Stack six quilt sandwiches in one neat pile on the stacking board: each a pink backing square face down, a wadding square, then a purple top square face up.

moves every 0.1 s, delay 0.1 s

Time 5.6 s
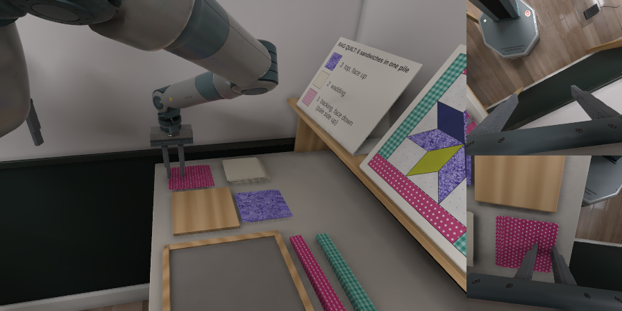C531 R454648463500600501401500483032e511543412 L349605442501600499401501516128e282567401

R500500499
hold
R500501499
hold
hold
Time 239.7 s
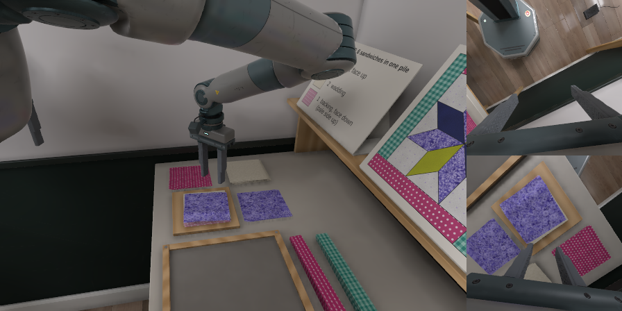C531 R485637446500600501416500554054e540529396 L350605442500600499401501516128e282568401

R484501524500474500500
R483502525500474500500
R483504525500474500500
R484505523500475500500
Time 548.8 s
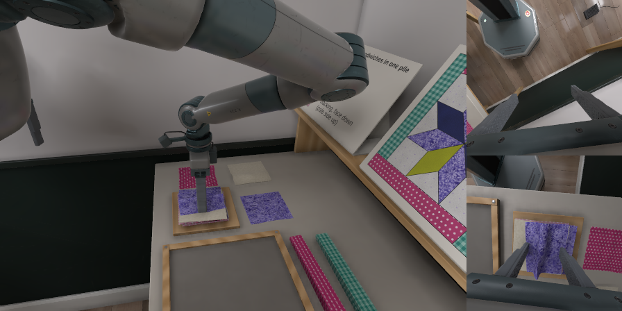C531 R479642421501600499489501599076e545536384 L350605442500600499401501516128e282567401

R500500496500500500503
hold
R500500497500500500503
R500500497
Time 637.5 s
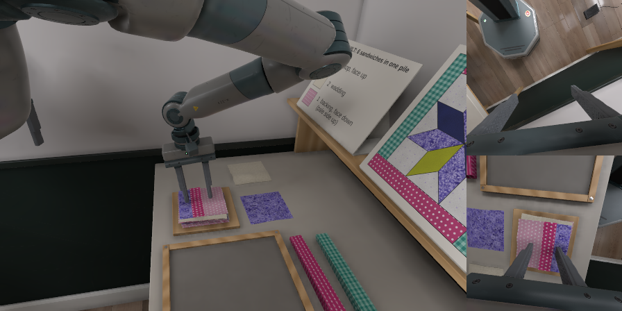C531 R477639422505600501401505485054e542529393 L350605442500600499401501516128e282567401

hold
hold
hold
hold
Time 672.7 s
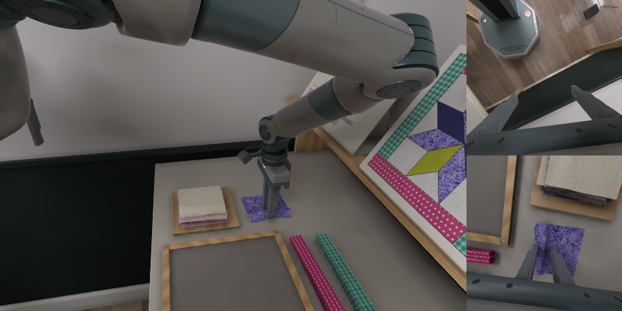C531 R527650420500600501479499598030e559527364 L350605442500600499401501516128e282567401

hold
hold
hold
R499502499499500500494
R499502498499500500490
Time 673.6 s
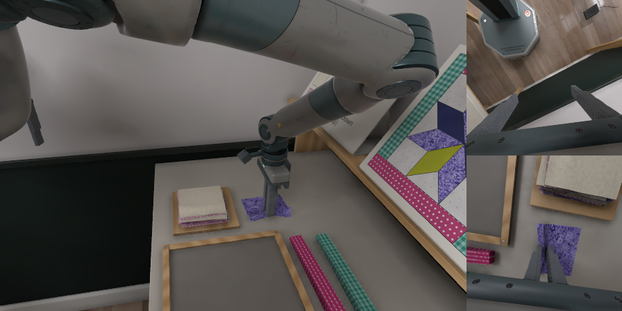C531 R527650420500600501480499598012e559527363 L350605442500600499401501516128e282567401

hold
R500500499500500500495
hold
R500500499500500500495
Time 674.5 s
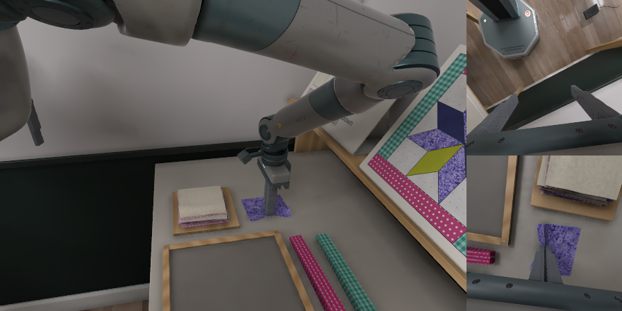C531 R527650420500600501479499598002e559527363 L350604442500600499401500516128e282567401

R499465505
R498458506e506479498
R494452508
R491449509
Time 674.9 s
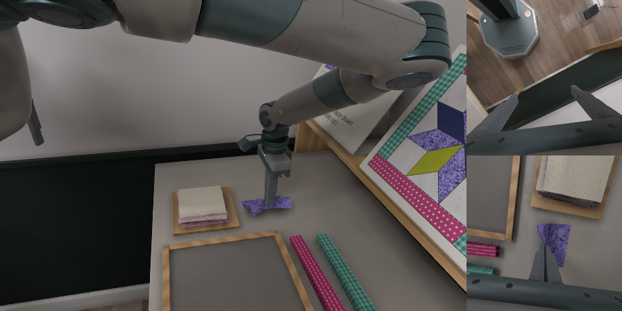C531 R527638422500600501479499598002e561521362 L350604442500600499401500516128e282567401

R486450510
R482453512
R473457515499501500500
R464462518
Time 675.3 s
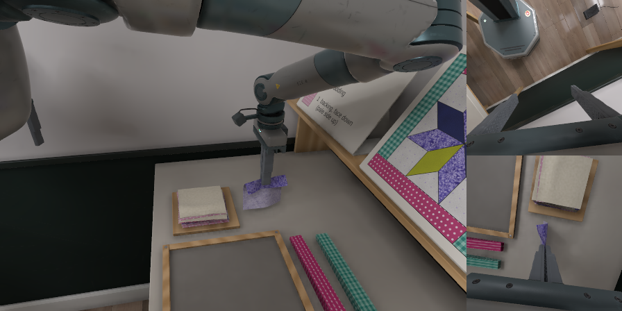C531 R522623426500600501480499598002e562515362 L350604442500600499401500516128e282567401

R454468520499502499500
R448474520500503499500e485499540
R445482519
R446488517
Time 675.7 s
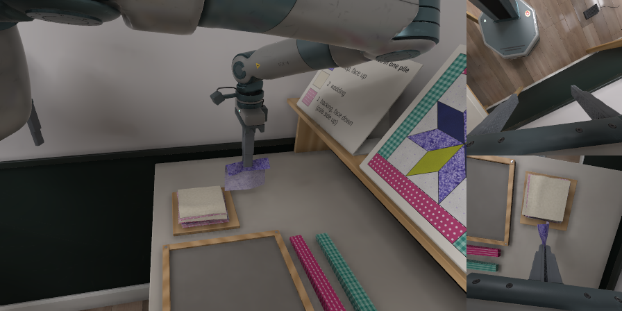C531 R507615432501600501482500598002e558515373 L350605442500600499401500516128e282568401

R446494513
R447497511
R449500509
R451501507
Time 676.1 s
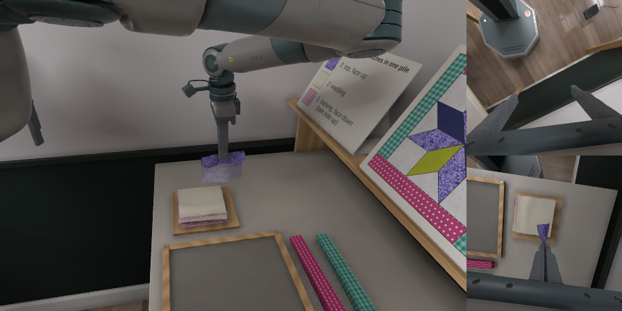C531 R490613436501600500483500599002e551518385 L350604442500600499401500516128e282568401

R455502505500500501500e476508532
R460503503
R472502501
hold
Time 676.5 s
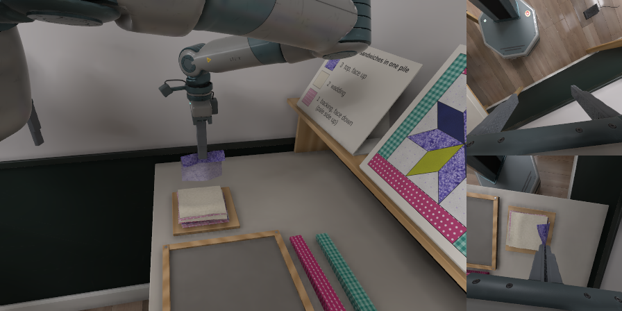C531 R477614438501600500483500599002e545520393 L349605442500600499401501516128e282567401

hold
hold
R499499499
hold
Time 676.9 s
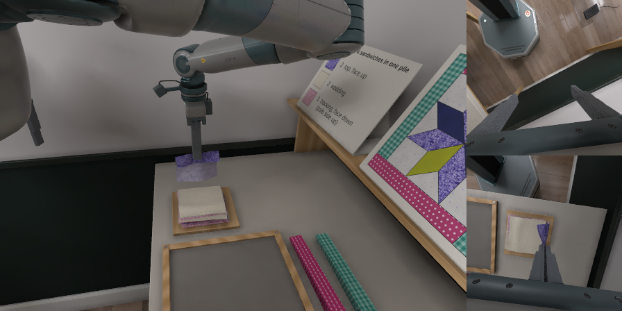C531 R476615438501600500483500599002e544520394 L350605442500600499401501516128e282567401

hold
R500507505505500500500
R501515510510500501500
R501525510511500501500
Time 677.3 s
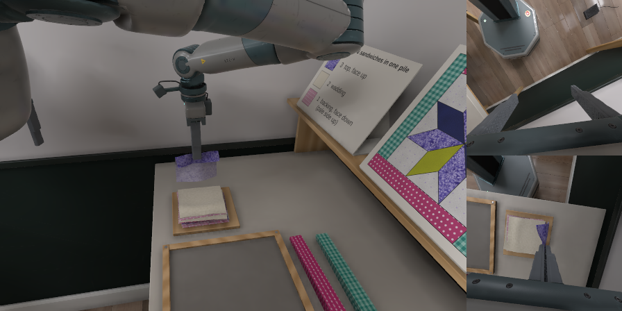C531 R475616439500600504483496598002e544522394 L349605442500600499401501516128e282567401

R501530507510500501500
R501529498505500501500
R502524490500500500500
R503517481494500499500
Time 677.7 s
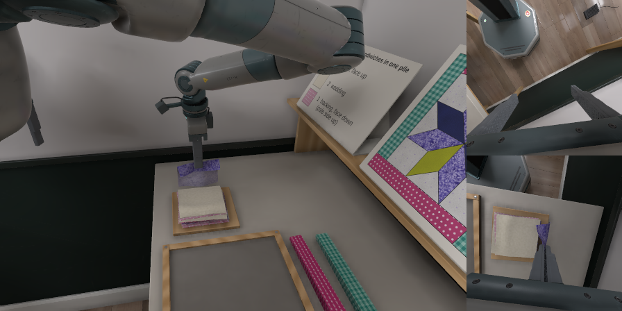C531 R476625440499599511483489598002e544527391 L350605442500600499401501516128e282567401

R503512475489500498500
R504510472486500498500
R504509472484501497500
R504509472483500497500
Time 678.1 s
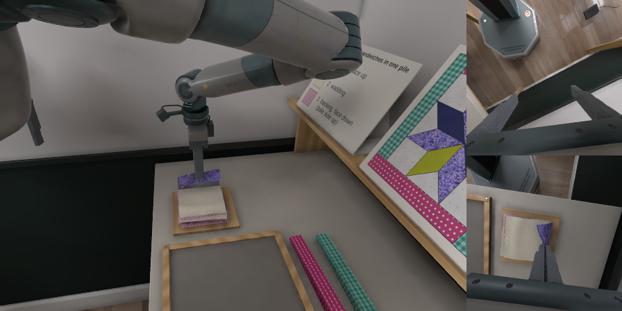C531 R477629432502600498483502599002e543528392 L349605442500600499401501516128e282567401

R503508474483500497500
R502505481487500498500
hold
R500500495
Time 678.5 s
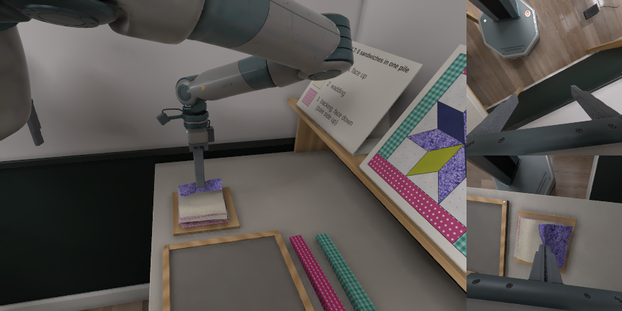C531 R478632426504598483483517597002e540530395 L349605442500600499401501516128e282567401

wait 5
R501500499
hold
hold
R501503499498500500500
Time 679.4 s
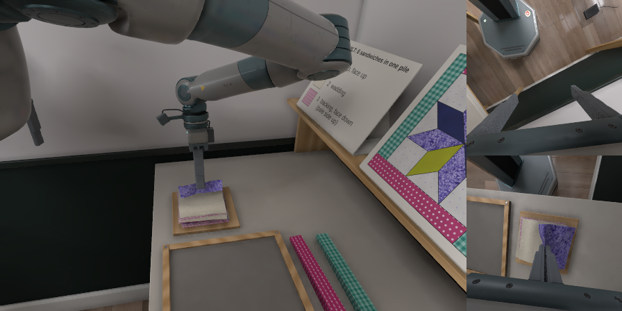C531 R478632425504598482484518597002e540530395 L349605442500600499401501516128e282567401

R500507499495500500500
R500511500493500499500
R499512501492500499500e484505515
hold
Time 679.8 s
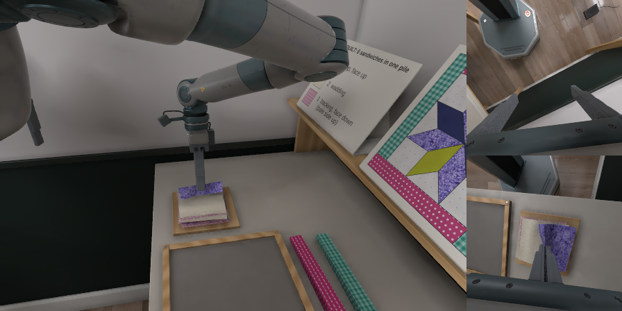C531 R479634426505597477484523596002e538531397 L350605442500600499401501516128e282567401

R499504500497500499500
hold
hold
hold
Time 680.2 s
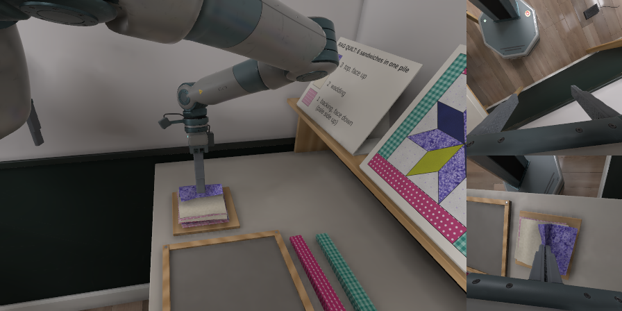C531 R478636426506596474484527595002e536531399 L349605442500600499401501516128e282567401

hold
R499499497497500500500
R499498494495499500500
R499498491494499500500
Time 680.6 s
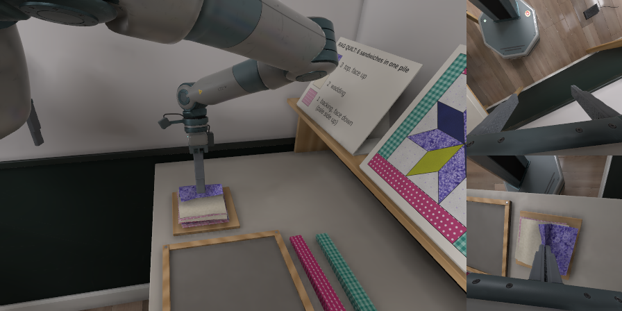C531 R478636425506596472484529594002e535532399 L349605442500600499401501516128e282567401

R500498490493500499500
R502498488492500499500
R502498488492500498500
R502498491
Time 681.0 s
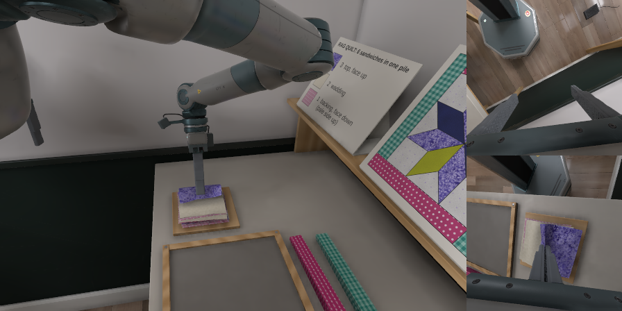C531 R479636422507593464484536592002e534532401 L349605442500600499401501516128e282567401

hold
R500499497
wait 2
R500500496499499500500
R501500493
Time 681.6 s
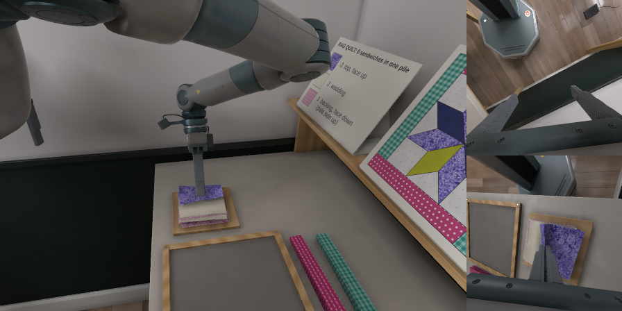C531 R479635421508592462484539591002e533532401 L349605442500600499401501516128e282567401

R501501491499498500500
R502501491499497500500
R501501491
R501500492499497500500
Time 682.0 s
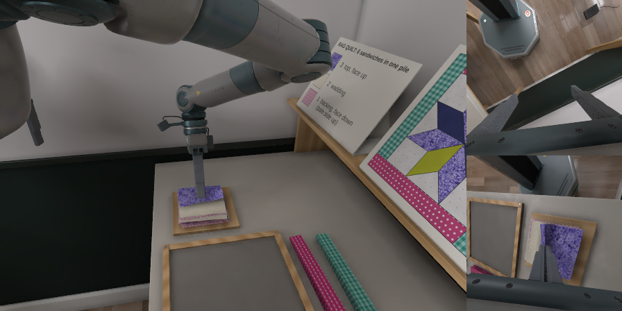C531 R479636419509592461482540590002e534533400 L349605442500600499401501516128e282567401

R501500494
hold
hold
hold
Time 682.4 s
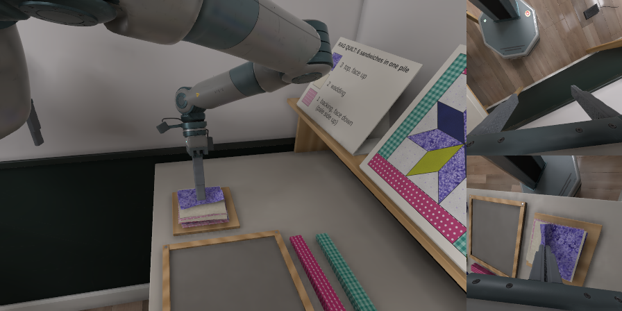C531 R479636417509591461480540589002e534533400 L349605442500600499401501516128e282567401

R500501500503500500500
R500503501507500501500
R501505500512501502500
R501505499515501503500
R501505498518501504500
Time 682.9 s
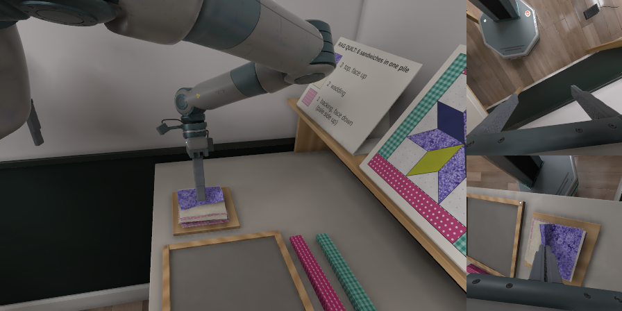C531 R480637418508594468480533592002e537533397 L349605442500600499401501516128e282567401

R500504498520501505500
R500503498522501505500
R500502498521501505500
R499500498516500504500
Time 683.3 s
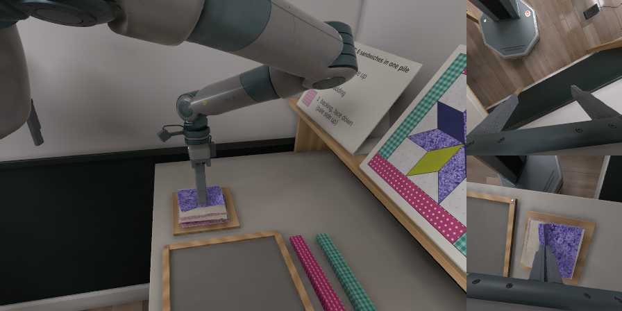C531 R480639417504599489480512597002e545533387 L350605442500600499401501516128e282567401

hold
R499499499
R499500499501500500500
hold
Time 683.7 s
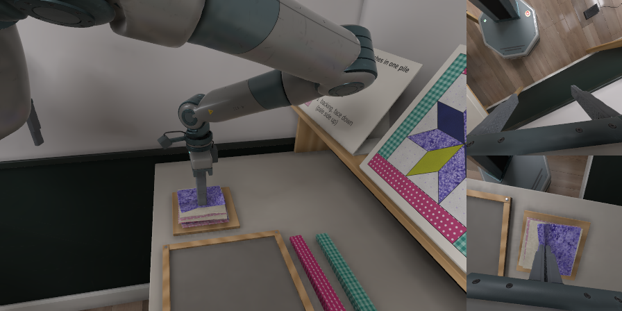C531 R480639417501600499480501598002e547533383 L350604442500600499401501516128e282567401

hold
R500499499
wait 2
R500500500
hold
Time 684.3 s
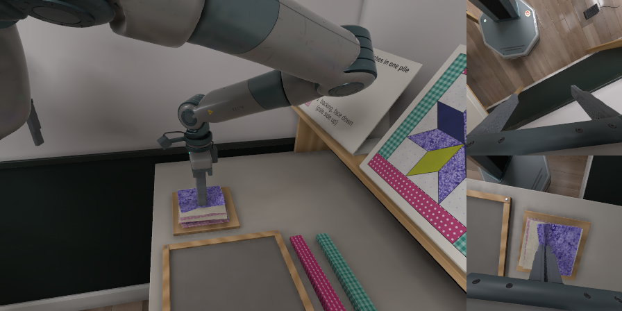C531 R480639417501600499480501598002e547533383 L350605442500600499401501516128e282567401

hold
R500500499
R500500499
R500501499
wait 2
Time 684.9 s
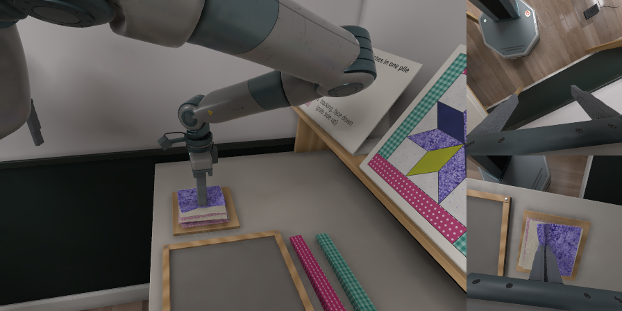C531 R480640417501600499480501598002e547533383 L350605442500600499401501516128e282567401

R499500499
R499500499
hold
R500501500
hold
R499501499
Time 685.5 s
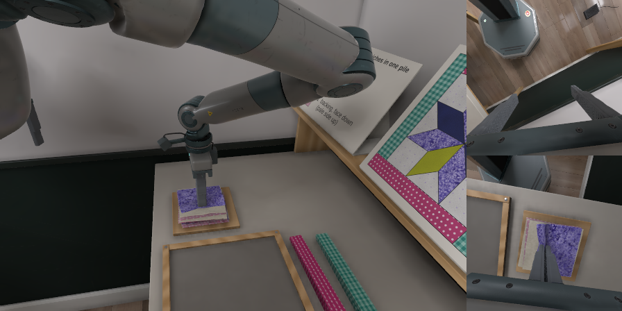C531 R480640417501600499480501598002e547534383 L350605442500600499401501516128e282567401

hold
R499500499
R500499499
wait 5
R500500499503500500514
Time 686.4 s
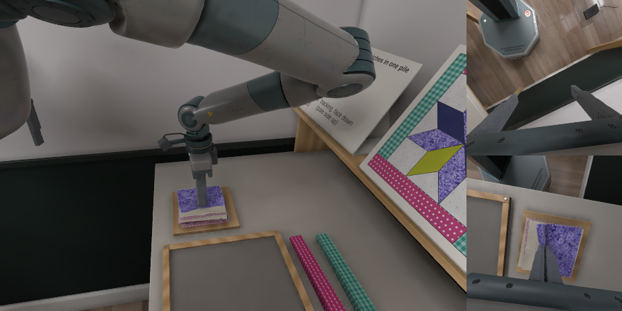C531 R480640417501600499480501598002e547534383 L350605442500600499401501516128e282567401

R500501498504500501507
R500501497504500501500
R501501496502500501497
R501501496501500500503
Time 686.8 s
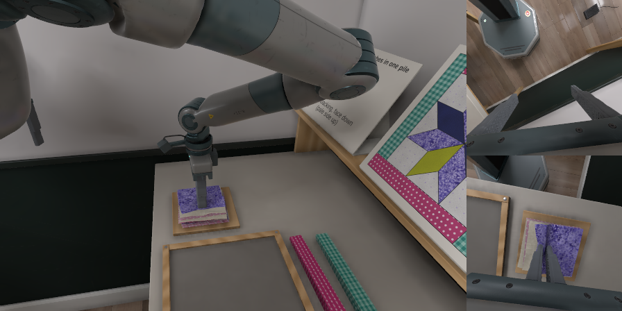C531 R480641417500600503480497598011e548534381 L350604442500600499401501516128e282567401

R501500496500500500504
hold
R500500497500500500503
R500500497
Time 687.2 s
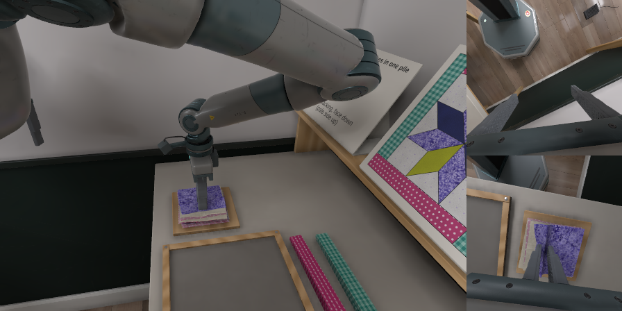C531 R480641416500600503480497598017e548534381 L349605442500600499401501516128e282567401

R500500496
hold
hold
hold
